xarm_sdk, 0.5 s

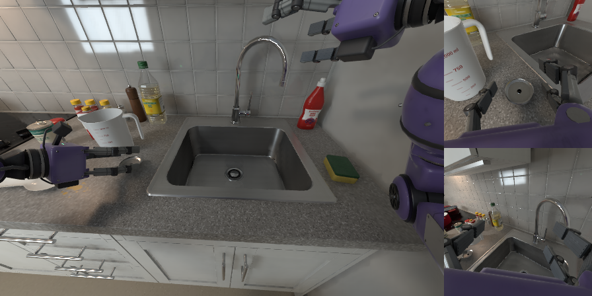R 606 -110 534, 80 57 -19, 51 -81 -30, 128. L 559 329 228, 75 -46 -48, -42 -89 19, 95. Head 3 37. Camera 217 5 528, 80 4 -60, 5 -100 0
right.set_servo_cartesian([605.7, -109.8, 534.4, -122.7, -69.4, -23.6])
right.set_gripper_position(849)
left.set_servo_cartesian([558.7, 329.4, 227.6, 158.6, -58.8, -6.9])
left.set_gripper_position(629)
head.move(3.0, 37.0)

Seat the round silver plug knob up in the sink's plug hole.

right.set_servo_cartesian([605.7, -110.0, 534.4, -122.6, -69.5, -23.7])
left.set_servo_cartesian([560.3, 328.1, 209.0, 154.9, -63.1, -7.4])
